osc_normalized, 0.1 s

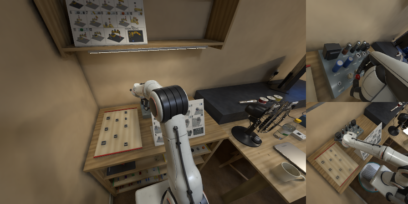R 714 -37 929, 0 1 -100, 50 -87 -1, 10, tips 25 44 155, 25 86 156, 9 64 89, -15 60 80, -31 59 72. Base. Camera 26 133 1545, 77 -21 -61, -27 -96 0

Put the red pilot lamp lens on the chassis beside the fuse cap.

[-0.002, -0.102, 0.001, 0.000, 0.000, 0.000, 1.00, 0.000, 0.000, 0.000, 0.000, 0.000, 0.000, 0.000, 0.000, 0.000, 0.000, 0.000, 0.000, 0.000, 0.000, 0.000, 0.000, 0.000, 0.000]
